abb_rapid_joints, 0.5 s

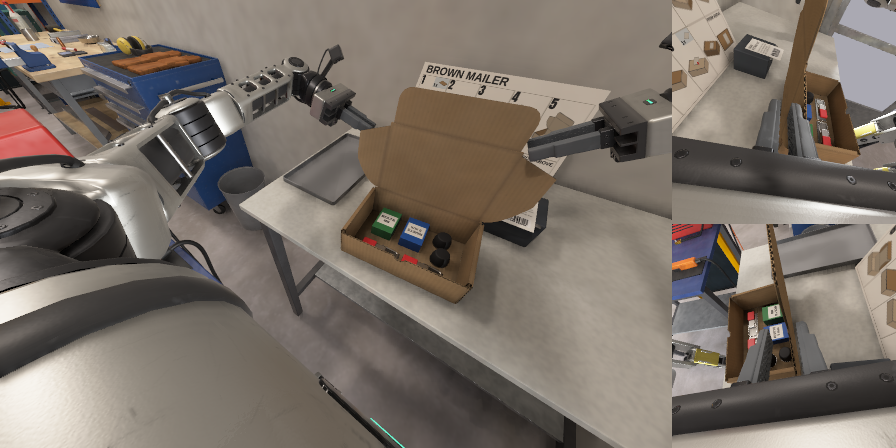R joints 84 20 -62 53 -60 84 -61, 564 -22 1097, -12 81 -57, 99 11 -6, 28. L joints 74 50 -64 49 144 -90 96, 551 283 1055, 8 -94 -34, -99 -10 5, 10. Torso joints 412. Base. Head 36 48. Camera 104 46 1284, 54 39 -74, 59 -81 0
T_ROB_R: MoveAbsJ [83.8,19.8,-62.5,52.7,-59.9,83.7,-61.3], vmax, fine, tool0;
T_ROB_R: g_MoveTo 27.9;
T_ROB_L: MoveAbsJ [73.8,50.3,-64.2,49.3,143.6,-90.0,96.4], vmax, fine, tool0;
T_ROB_L: g_MoveTo 10.4;
Set_torso [412.3];
Set_base [0.0,0.0,0.0];
Set_head [36.0,48.0];

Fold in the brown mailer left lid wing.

T_ROB_R: MoveAbsJ [81.2,17.6,-63.5,54.5,-61.5,79.4,-60.6], vmax, fine, tool0;
T_ROB_R: g_MoveTo 28.2;
T_ROB_L: MoveAbsJ [73.6,50.4,-64.2,49.9,143.6,-89.5,96.6], vmax, fine, tool0;
Set_head [36.1,47.9];
